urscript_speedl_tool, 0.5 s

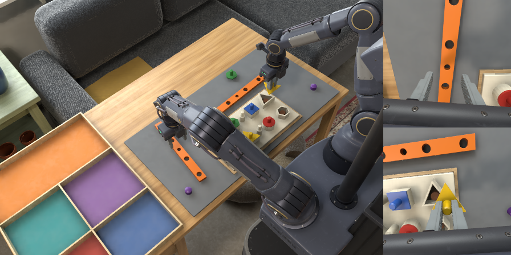R 239 1128 1011, 0 100 0, 77 0 64, 15. L -137 1152 776, 1 100 0, 82 0 57, 50. Base. Camera 1233, -6 81 59, 100 7 0

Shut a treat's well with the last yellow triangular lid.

speedl(in_tool([-0.004, -0.045, 0.051, 0.00, 0.00, -0.03]), a=5) # right
rq_move(231) # right
speedl(in_tool([0.000, -0.001, 0.000, 0.00, 0.00, 0.00]), a=5) # left
rq_move(139) # left
set_base([0.000, 0.000, 0.000])
